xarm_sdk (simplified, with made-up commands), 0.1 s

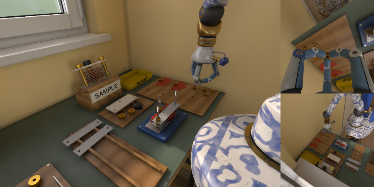R 327 -245 79, 1 0 -100, 87 50 0, 10, tips 0 -13 131, 12 7 131, -10 6 132. Base. Camera 149 348 365, 56 -67 -49, -78 -62 -5
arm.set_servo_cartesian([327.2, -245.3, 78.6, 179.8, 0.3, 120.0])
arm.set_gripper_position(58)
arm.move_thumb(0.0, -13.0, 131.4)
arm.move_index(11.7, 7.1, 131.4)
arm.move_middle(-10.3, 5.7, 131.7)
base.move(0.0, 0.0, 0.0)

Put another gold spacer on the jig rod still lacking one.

arm.set_servo_cartesian([334.1, -212.7, 114.0, 180.0, 0.0, 120.0])
arm.set_gripper_position(0)
arm.move_thumb(0.0, -6.7, 126.9)
arm.move_index(2.4, 1.5, 125.0)
arm.move_middle(-0.7, 0.0, 124.2)
base.move(-0.2, 0.0, 0.0)
